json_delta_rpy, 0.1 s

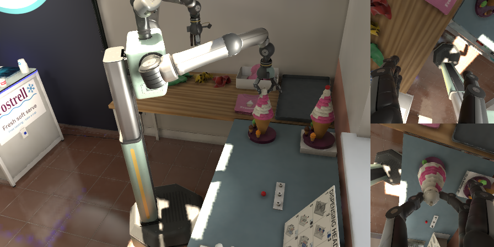R 645 -45 1081, 0 1 -100, 99 -13 0, 26, tips 0 -24 145, 23 77 145, 0 20 146, -23 81 144. L 347 322 1243, 0 0 -100, 0 -100 0, 126, tips 0 76 145, 23 -74 147, 0 -74 147, -23 -74 147. Base. Camera 98 -1479 1902, 6 83 -55, 99 -13 -10

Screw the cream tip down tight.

{"right": {"rotation": {"roll": 0.0, "pitch": 0.0, "yaw": 3.8}, "grip": 0.22, "thumb": {"thumb_x": 0.0, "thumb_y": -2.0, "thumb_z": 0.5}, "middle": {"middle_x": 0.0, "middle_y": 3.0, "middle_z": 0.5}}}
